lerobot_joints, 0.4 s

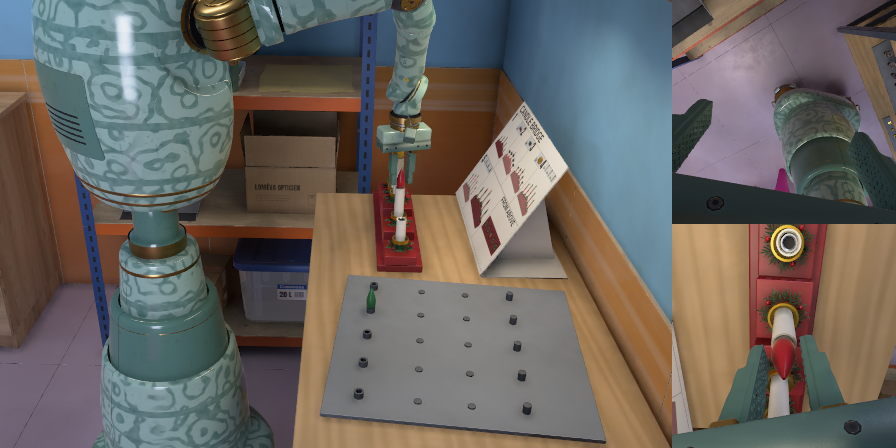R joints -67 143 20 98 117 -39 -8, 429 -333 176, -1 0 -100, -86 51 1, 27. L joints 80 58 -89 117 110 -101 90, 398 262 271, 1 0 -100, 0 -100 0, 110. Torso joints 439. Base. Camera -768 -1257 849, 65 60 -47, 69 -72 1
{"right_j1.pos": -66.8, "right_j2.pos": 143.0, "right_j3.pos": 20.4, "right_j4.pos": 98.2, "right_j5.pos": 117.4, "right_j6.pos": -38.6, "right_j7.pos": -8.4, "right_grip.pos": 24, "left_j1.pos": 79.7, "left_j2.pos": 58.3, "left_j3.pos": -89.0, "left_j4.pos": 116.6, "left_j5.pos": 109.8, "left_j6.pos": -100.7, "left_j7.pos": 90.0, "left_grip.pos": 100, "t1.pos": 438.7, "forward.pos": 0.0, "left.pos": 0.0, "turn_left.pos": 0.0}

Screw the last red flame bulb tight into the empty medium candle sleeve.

{"right_j1.pos": -66.8, "right_j2.pos": 142.7, "right_j3.pos": 20.8, "right_j4.pos": 98.6, "right_j5.pos": 115.9, "right_j6.pos": -38.9, "right_j7.pos": -59.7, "right_grip.pos": 24, "left_j1.pos": 79.7, "left_j2.pos": 58.3, "left_j3.pos": -89.0, "left_j4.pos": 116.6, "left_j5.pos": 109.8, "left_j6.pos": -100.8, "left_j7.pos": 90.0, "left_grip.pos": 100, "t1.pos": 438.2, "forward.pos": 0.0, "left.pos": 0.0, "turn_left.pos": 0.0}
